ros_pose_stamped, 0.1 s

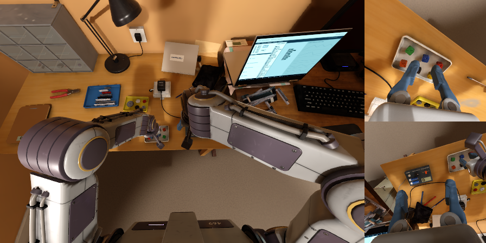R 366 -37 875, 0 0 -100, 0 100 0, 72. L 388 131 693, 0 0 -100, -30 95 0, 23. Base. Camera 216 -1 1312, 36 -1 -93, -2 -100 0
right_pose: {position: {x: 0.3658, y: -0.0375, z: 0.8747}, orientation: {x: 0.000, y: 1.000, z: 0.000, w: 0.000}}
right_gripper: {position: 0.0720}
left_pose: {position: {x: 0.3876, y: 0.1310, z: 0.6934}, orientation: {x: -0.150, y: 0.989, z: 0.001, w: 0.001}}
left_gripper: {position: 0.0226}
base: {forward: 0.0000, left: 0.0000, turn_left: 0.000}

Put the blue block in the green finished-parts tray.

left_pose: {position: {x: 0.3876, y: 0.1320, z: 0.6864}, orientation: {x: -0.154, y: 0.988, z: 0.001, w: 0.001}}
